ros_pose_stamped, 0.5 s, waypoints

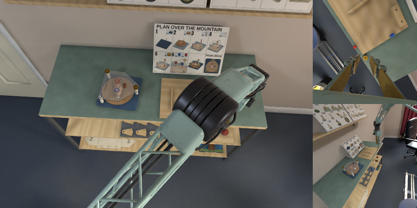R 755 -658 917, 0 0 -100, 76 -64 0, 43. Base. Camera 219 -289 2021, 46 2 -89, 6 -100 1
pose: {position: {x: 0.7549, y: -0.6579, z: 0.9173}, orientation: {x: -0.907, y: -0.421, z: 0.001, w: 0.002}}
gripper: {position: 0.0434}
base: {forward: 0.0000, left: 0.0000, turn_left: 0.000}

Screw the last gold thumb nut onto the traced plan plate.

pose: {position: {x: 0.7480, y: -0.6748, z: 0.8792}, orientation: {x: -0.868, y: -0.497, z: 0.000, w: -0.003}}
base: {forward: 0.0000, left: 0.0005, turn_left: 0.000}
